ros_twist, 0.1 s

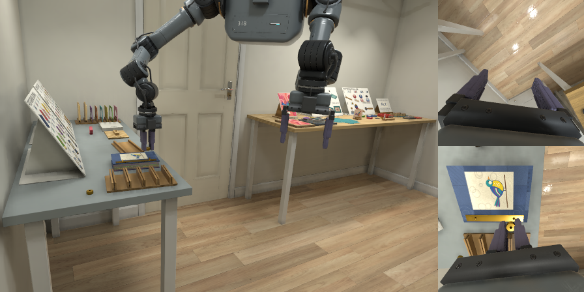R 388 -332 84, 0 0 -100, -78 62 0, 18. L 565 235 227, 0 0 -100, 0 100 0, 94. Base. Camera 1318 237 397, -92 -28 -27, -31 95 6

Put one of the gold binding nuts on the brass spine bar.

right_twist: {linear: {x: -0.007, y: 0.016, z: -0.009}, angular: {x: 0.00, y: 0.01, z: 0.08}}
right_gripper: {position: 0.000}
left_twist: {linear: {x: 0.000, y: 0.000, z: 0.000}, angular: {x: 0.00, y: 0.00, z: 0.00}}
left_gripper: {position: 0.094}
cmd_vel: {linear: {x: 0.000, y: 0.000}, angular: {z: 0.00}}
